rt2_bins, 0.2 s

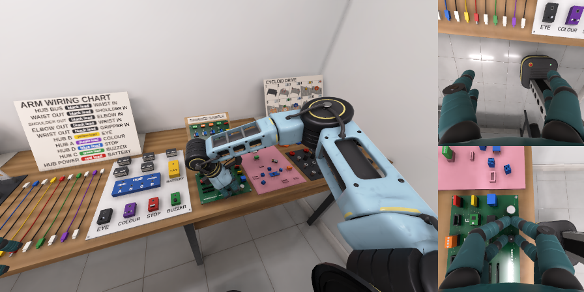R 415 -188 843, -4 -50 -87, -100 8 0, 0, tips 19 -7 131, 19 6 130, -19 13 132, -19 -12 132. L 333 360 991, 0 0 -100, 0 -100 0, 112, tips 19 66 131, 19 -66 131, -19 -66 131, -19 66 131. Base. Camera 133 -29 1301, 72 -27 -63, -35 -94 0

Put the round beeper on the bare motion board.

0 128 128 128 128 128 128 255 128 128 128 128 128 128 128 128 128 128 128 128 128 128 128 128 128 128 0 128 128 128 128 128 128 128 128 128 128 128 128 128 128 128
